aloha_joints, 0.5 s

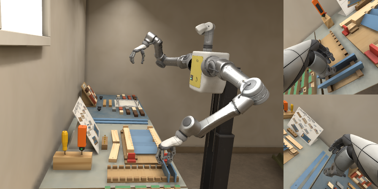R joints 40 77 -2 139 83 -96 50, 503 -322 1366, 0 0 -100, 98 21 0, 62, tips 12 12 134, 25 90 136, 6 89 136, -11 90 131. L joints -12 80 -37 107 12 -22 68, 436 536 915, 0 0 -100, -100 1 0, 20, tips 16 -32 134, 26 -69 136, 7 -69 136, -11 -43 71. Torso joints 906. Base. Camera 748 1664 1475, -14 -97 -18, -99 14 6
[-0.209, 1.402, -0.641, 1.875, 0.213, -0.377, 1.188, 0.20, 0.016, -0.032, 0.134, 0.026, -0.069, 0.136, 0.007, -0.069, 0.136, -0.011, -0.043, 0.071, 0.697, 1.336, -0.033, 2.422, 1.443, -1.683, 0.878, 0.59, 0.012, 0.012, 0.134, 0.025, 0.090, 0.136, 0.006, 0.089, 0.136, -0.011, 0.090, 0.131, 0.906, 0.000, 0.000, 0.000]

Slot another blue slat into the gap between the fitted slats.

[-0.173, 1.351, -0.677, 1.820, 0.213, -0.374, 1.155, 0.20, 0.015, -0.032, 0.134, 0.026, -0.069, 0.136, 0.007, -0.069, 0.136, -0.011, -0.043, 0.071, 0.697, 1.336, -0.033, 2.422, 1.443, -1.683, 0.877, 0.60, 0.012, 0.012, 0.134, 0.025, 0.090, 0.136, 0.006, 0.089, 0.136, -0.011, 0.090, 0.131, 0.906, 0.000, 0.000, 0.000]
